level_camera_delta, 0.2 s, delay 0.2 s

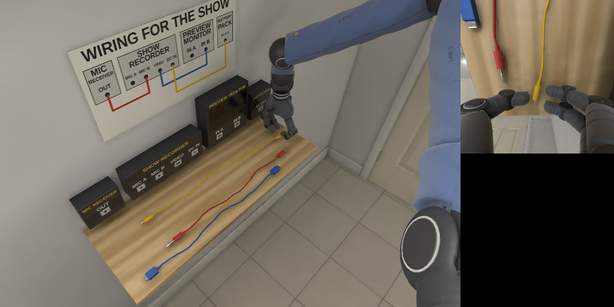R 188 819 900, 7 100 4, -62 1 78, 24, tips 0 -24 158, 15 22 160, -15 22 160. Base. Camera 850, 0 72 69, 100 0 0

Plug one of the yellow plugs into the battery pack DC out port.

R501508500499507504501t500500500i500500500m500500500 B500500500
